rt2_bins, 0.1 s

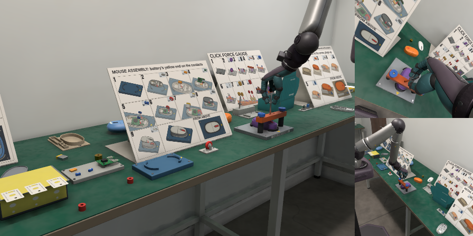R 457 16 928, -3 -1 -100, 100 0 -3, 11, tips 15 33 124, 24 59 125, 6 59 125, -10 43 57, -22 41 51. Base. Camera -227 1056 1187, 73 -63 -27, -65 -76 1

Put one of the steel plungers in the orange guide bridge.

0 128 128 127 128 128 128 255 128 128 128 128 128 128 128 128 128 128 128 128 128 128 128 128 128 128
